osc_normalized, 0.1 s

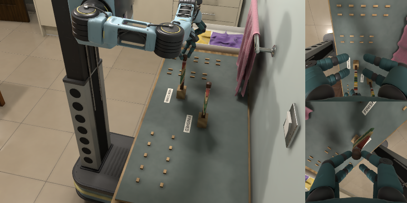R 350 88 244, 0 0 -100, -70 -71 0, 19, tips 18 -16 132, 19 18 132, -19 15 131, -19 -15 131. L 353 253 248, 0 0 -100, 100 6 0, 26, tips 19 21 109, 19 -21 109, -19 -21 109, -19 21 109. Base. Camera 527 -1064 976, -20 73 -66, 96 27 2

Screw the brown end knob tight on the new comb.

[0.000, 0.000, 0.000, 0.000, 0.000, 0.000, 0.96, 0.000, 0.027, -0.011, 0.000, -0.043, -0.022, 0.000, -0.050, -0.019, 0.000, 0.044, -0.019, 0.000, 0.000, 0.000, 0.000, 0.000, 0.000, 0.52, 0.000, 0.000, 0.000, 0.000, 0.000, 0.000, 0.000, 0.000, 0.000, 0.000, 0.000, 0.000, 0.000, 0.000, 0.000]
